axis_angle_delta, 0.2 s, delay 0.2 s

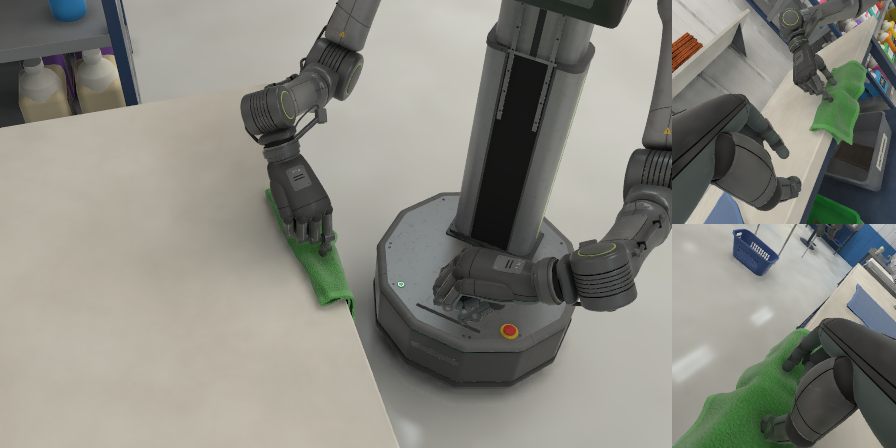R 640 -171 21, -1 0 -100, 51 86 0, 42, tips 18 16 148, 18 98 150, 7 52 86, -12 48 76, -25 47 69. L 749 142 139, 18 -34 -92, 0 94 -34, 14, tips 18 -34 148, 18 -78 149, 8 -52 88, -12 -48 78, -25 -47 71. Camera 1467 323 1120, -59 -32 -74, -48 87 1

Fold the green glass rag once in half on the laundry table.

right position: 0.0 0.0 -0.2; rotation: -0.33 0.94 0.10 0.2; gripper: 3.1; thumb: 0.0 0.7 0.0; index: 0.1 -0.7 -0.1; middle: 0.0 0.0 -0.6; ring: 0.0 0.0 -0.4; little: 0.1 0.1 -0.4
left position: 0.0 0.0 0.0; gripper: 1.4; thumb: 0.0 0.0 0.0; index: 0.0 0.0 0.0; middle: 0.0 0.0 0.0; ring: 0.0 0.0 0.0; little: 0.0 0.0 0.0
